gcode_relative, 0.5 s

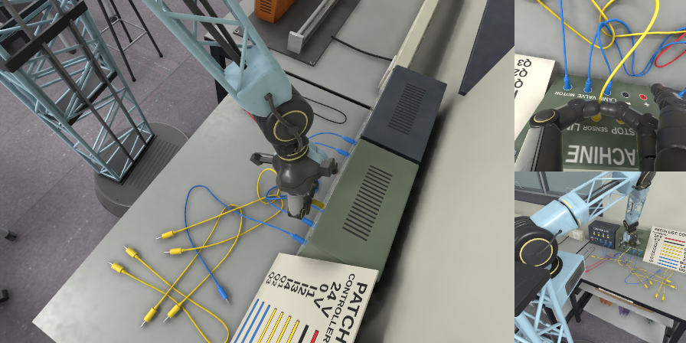R 850 -196 125, 37 -1 -93, 3 100 0, 0, tips 0 -12 159, 30 94 176, 0 6 160, -30 95 177. Camera 811 -469 712, -15 44 -89, 93 37 3

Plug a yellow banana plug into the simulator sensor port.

G91 G1 X-5.0 Y-0.2 Z5.8 A0.0 B0.0 C0.0 S6.1
M100 (thumb) 0.0 -24.5 9.0
M100 (index) 0.0 23.3 -14.1
M100 (middle) 0.0 33.9 14.7
M100 (ring) 0.0 23.4 -14.7
